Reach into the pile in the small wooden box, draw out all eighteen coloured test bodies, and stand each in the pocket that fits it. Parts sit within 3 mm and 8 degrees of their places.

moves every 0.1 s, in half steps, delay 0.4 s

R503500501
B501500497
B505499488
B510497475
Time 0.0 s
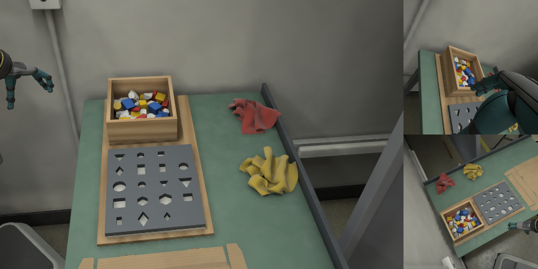C542 R403648443499600499564502577081t513490603i518589604m503589605e312593435

R503500503 B516495463
B520494451
B524492441
B527491432
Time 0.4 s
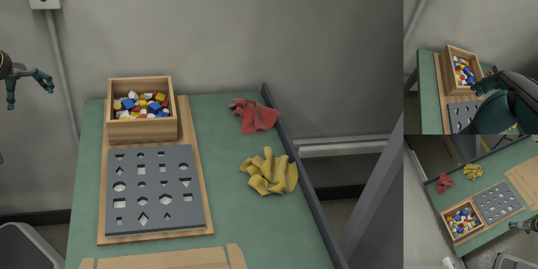C542 R404648442499600499565501576081t513490603i518589604m503589605e313593436

B530490426
B532489421
B533488418
B533489417
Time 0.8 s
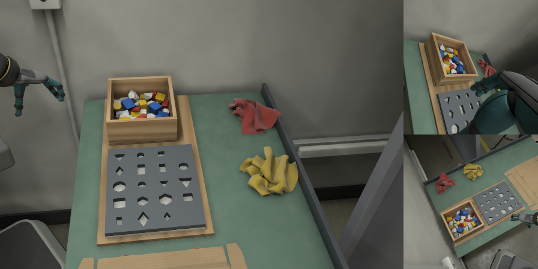C542 R412648434499600499576501566081t513490603i518589604m503589605e320593441

B533489419
B531490423
B529490429
B526491436
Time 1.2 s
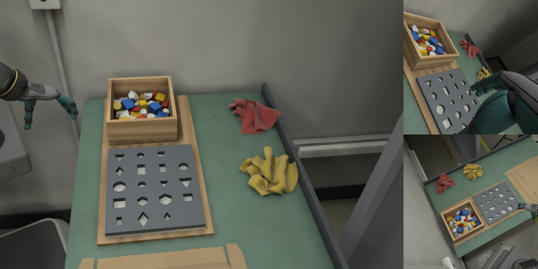C542 R422648420498600500588501547081t513490603i518589604m503589605e334593447

B522493446
B518495457
B513496469
B508498481
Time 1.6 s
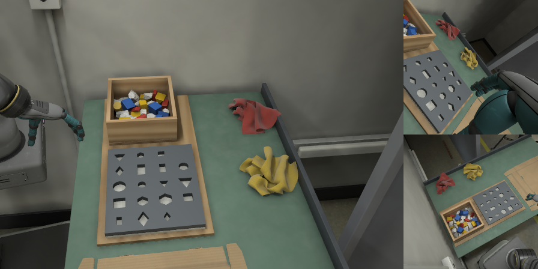C542 R428648406498600500596501527081t513490603i518589604m503589605e348593451

hold
hold
hold
hold
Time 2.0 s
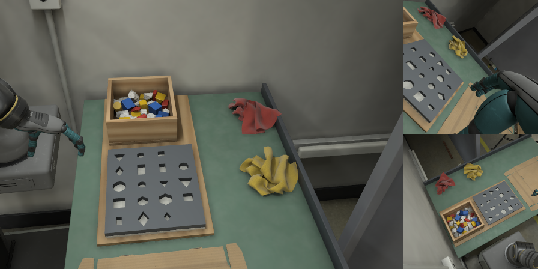C542 R431648397498600500599502516081t513490603i518589604m503589605e357593451

R516514503
R532528505
R551552511
R567568513
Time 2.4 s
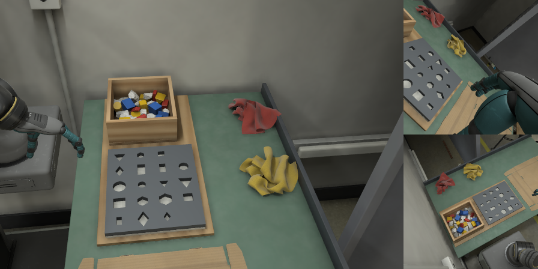C542 R430648397498600500599501515081t513490603i518589604m503589605e358593451

R578582515500502500500
R587586516
R591592515
R592594517
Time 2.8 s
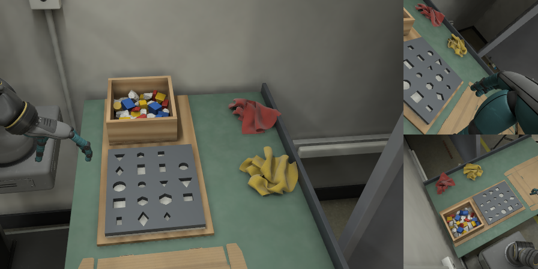C542 R435652398498600501599502516081t513490603i518589604m503590605e360593450

R587596516
R584596518500502500500
R582596518
R579592517
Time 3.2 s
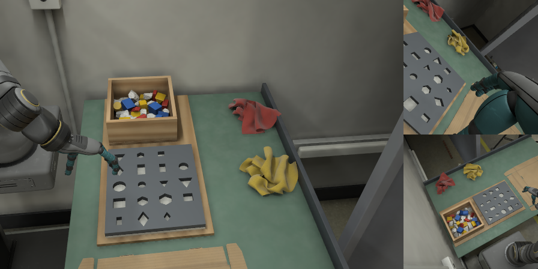C542 R448666400498600501599502515081t513490603i518589604m503590605e369591445

R570580516497502499500
R557564510
R537540507499502498500
hold
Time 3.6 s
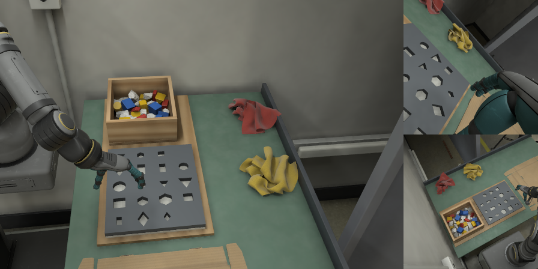C542 R461680403497600501599502514081t513490603i518589604m503590605e385591441

hold
hold
hold
R502500499
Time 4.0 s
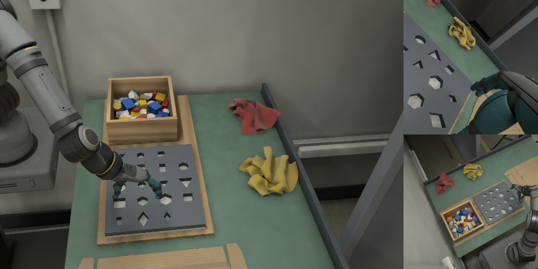C542 R469690405498600500599502514081t513490603i518589604m503590605e397594438

hold
R504500509500496500500
R507500523500488500500
R511500545500478500500
R512500566500466500500
R515500580500458500500
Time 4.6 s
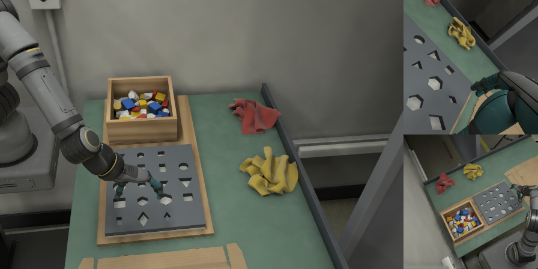C542 R470690405498600501599502513081t513490603i518589604m503590605e398595438

R517502585500454500500
R521502588500452500500
R525502593500452500500
R524498598500450500500
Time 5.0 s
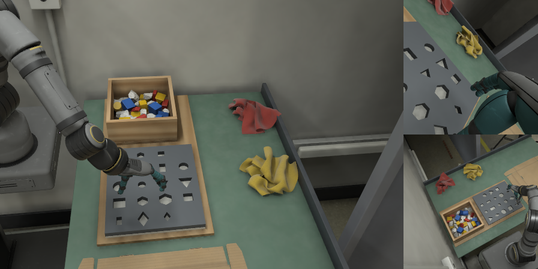C542 R471690412498600500597502525081t513490603i518589604m503590605e398595439

R522496599500450500500
R519494591500454500500
R516496575500462500500
R512498553500472500500
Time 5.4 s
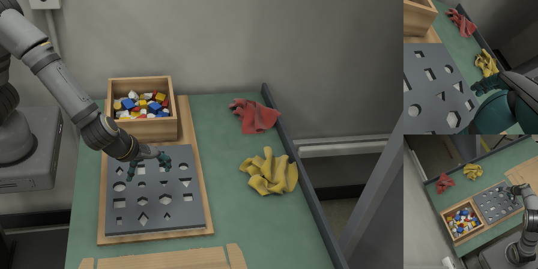C542 R474691424498600500589502546081t513490603i518589604m503590605e400595440

R507498529
hold
hold
hold
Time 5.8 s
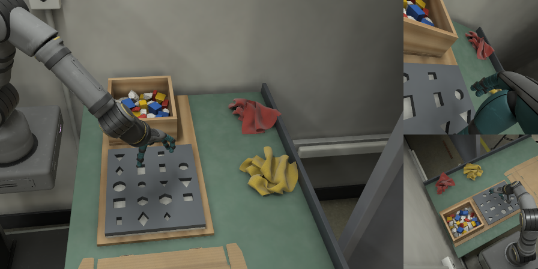C542 R477690439498600499574502568081t513490603i518589604m503590605e402596442

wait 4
R502500499
hold
hold
R501496515500496500500
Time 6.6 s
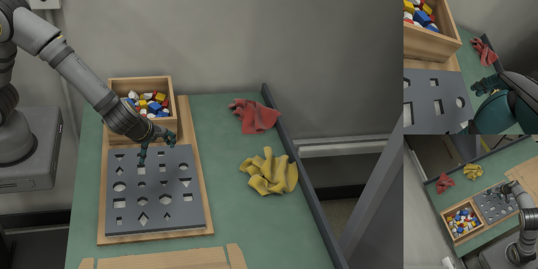C542 R478690441498600499570502571081t513490603i518589604m503590605e403596443

R499490532500490500500
R497480561500480500500
R496470585502474499500
R495464605502470499500
R494464614503468501500
R489468618501470502500
R485476619501472502500
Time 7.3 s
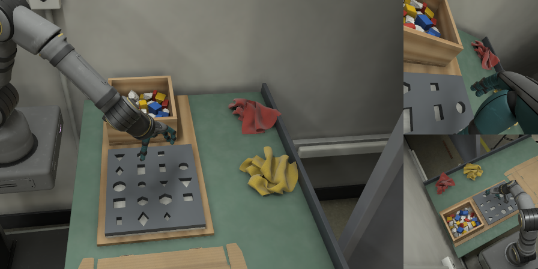C542 R477689445498600499567502574081t513490603i518589604m503590605e402596443

R484482622500474500500
R486486621500476500500
R489488619502476499500
R493490616502478499500
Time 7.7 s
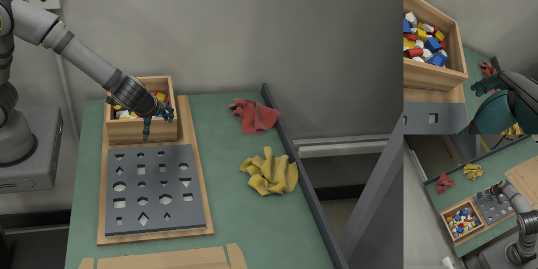C542 R477684462499600499554502584081t513490603i518589604m503590605e400595446

R494494598502482499500
R495496579500486500500
R496498551500490500500
hold
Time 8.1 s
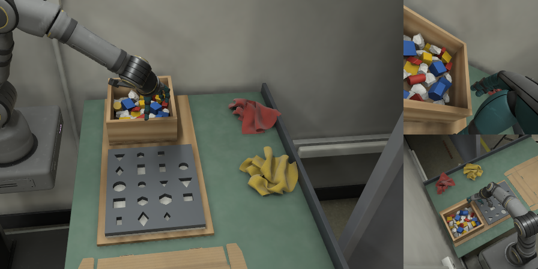C542 R474681480499600498542502591081t513490603i518589604m503590605e399595450

hold
hold
hold
hold
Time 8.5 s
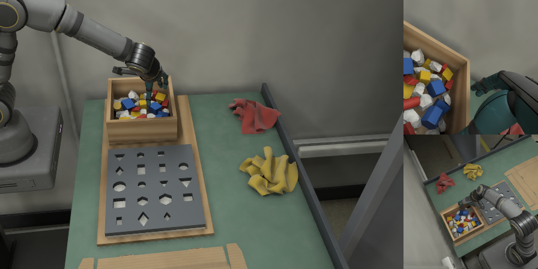C542 R473680494499600498534502594081t513490603i518589604m503590605e401595453

R495506508500492500500t500505501i500495501m500494500
R488512519500484500500t500511501i500489501m500489500
R479520536500470500500t500511501i500488501m500488500
R473526547502460499500t500512500i500488500m500488500
R467530555502454499500t500511500i500489500m500488500
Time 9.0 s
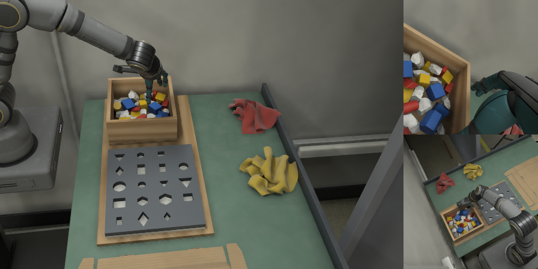C542 R473680495499600499533502594081t513490603i518589604m503590605e401596453

R467532560503450501500t500512500i500489500m500488500
R467534560501450502500t500507500i500493500
R468534561500450500500t500508500m500498500
R467534560500450500500t500501500i500498500m500498500
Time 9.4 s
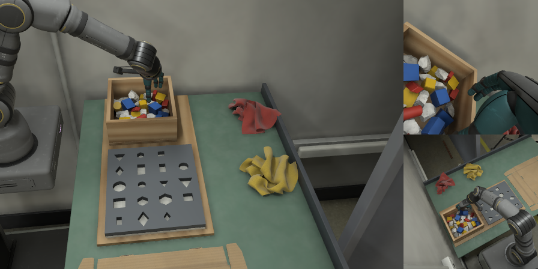C542 R471683500499600498522502598062t513501605i518576606m503577605e403597454

R466532558502450499500t500503500i500496500m500496500
R469528548502456499500t500505499i500495499m500497499
R476522539502466499500t501517497i500488498m500494499
R483514523500478500500t500501500i500499500m500499500
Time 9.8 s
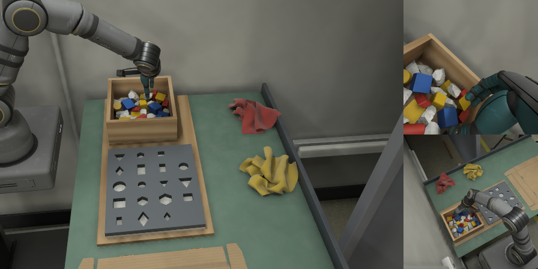C542 R465688509499600499495501600041t513512605i518566606m503566605e409600457

Rt500498501
Ri500505501
hold
hold
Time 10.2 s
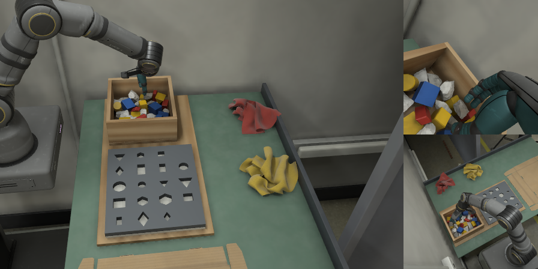C542 R461693517500600499471501596030t513519604i518560605m504562605e414604460

R499512498
R499526498
R501546497
R502562495
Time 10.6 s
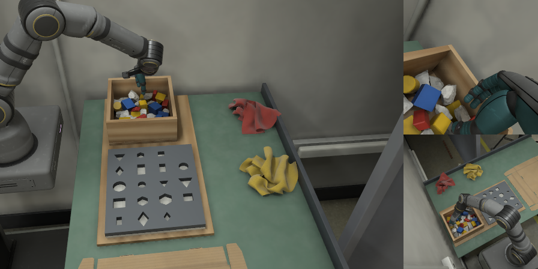C542 R459694519500600499466501594032t513517605i518561605m504562605e415605461

R500566496
R500562496500498500500e524526512
R499548498
R500534500
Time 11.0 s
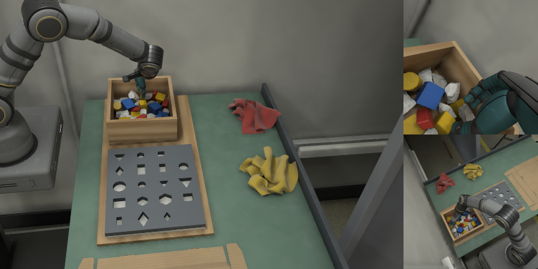C542 R459698519500600499466501594032t513517605i518562605m504562605e416606462

R500518500500500500500
hold
hold
R499502498i500501500
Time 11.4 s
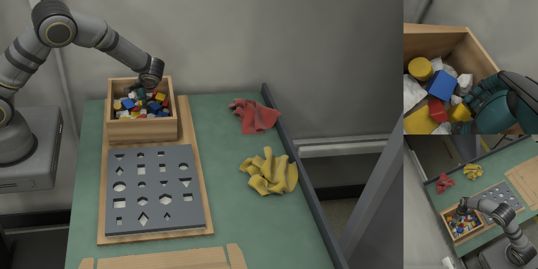C542 R459707518500600499466501594032t513517605i518562605m504562605e420610463

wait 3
Rt500506500i500496500m500495500
hold
Rt500506500i500495500m500495500
Rt500501499i500495500m500495500
Ri500495500m500495500
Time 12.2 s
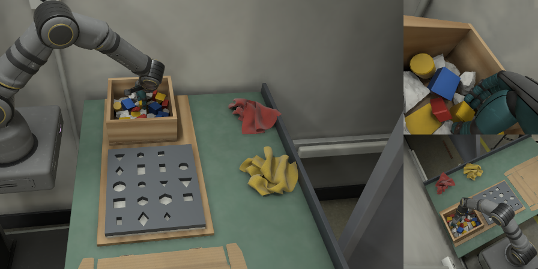C542 R459709518500600499466501594032t513517605i518561605m504562605e421611464

Ri500501500m500495500
Rt500505499i500499499m500500499
Rt501513497i500495498m500500499
Rt501518495i500490497m500497498
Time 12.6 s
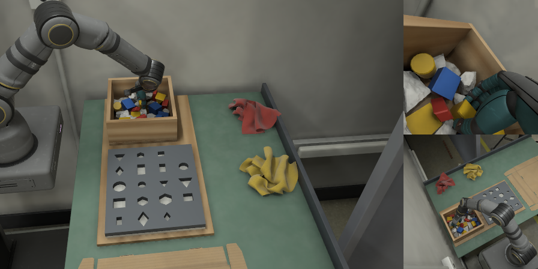C542 R459709518500600499466501594023t513521605i518557605m504557605e421611464

Ri500490497m500495498
Rt501515496
hold
Ri499490497
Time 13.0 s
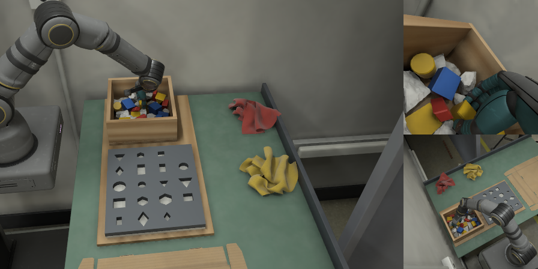C542 R459709518500600499466501594021t513522604i518556605m503555605e421611464

R500494500
R500486500
R501468497
R502448495
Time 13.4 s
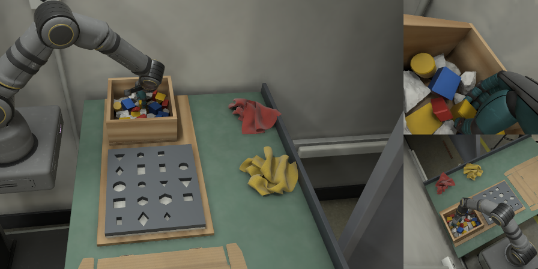C542 R459709518500600499466501594020t513523604i518556605m503556605e421611464

R503430490
R503416484500502500500
R508416471500508500500
R518426452500518500500
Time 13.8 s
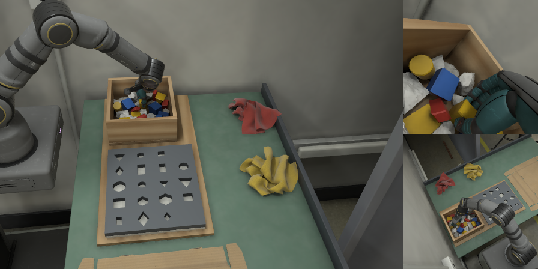C542 R459707518500600499466501594020t513523604i518556605m503555605e420610463

R531440435502530499500
R537450422502540499500
R538456415504546499500
R540456414504548499500
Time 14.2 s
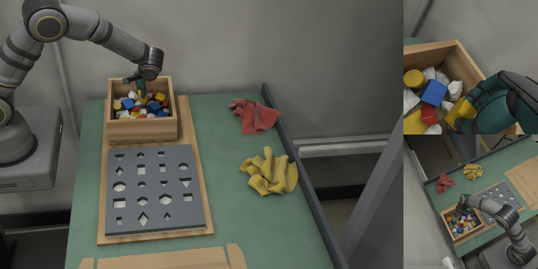C542 R460696516500600499467501594020t513523604i518556605m503555605e415605461

R540462414504548499500
R540468414502548499500
R541480412501548497500
R541490410501548497500
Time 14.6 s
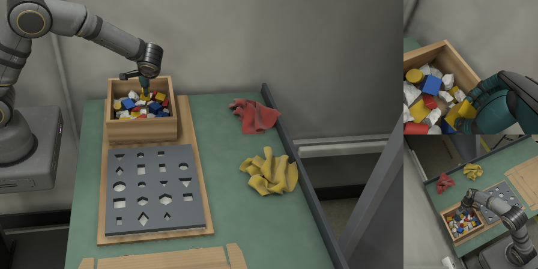C542 R465687506500600500484500599020t513523604i518556605m503555605e409600456

R539498406501546497500
R537506405502548499500
R536510403502548499500
R537512407501548497500
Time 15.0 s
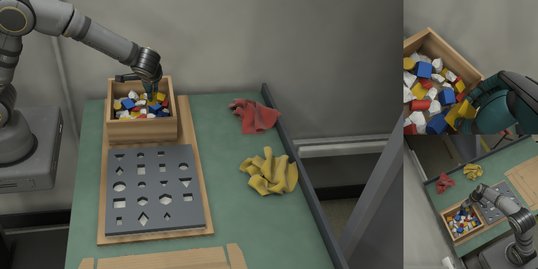C542 R471682493501600501510499599020t513523604i518556605m503555605e404597451

R537516407501548497500
R537522407501546497500
R536528407503548497500
R534530410503548497500
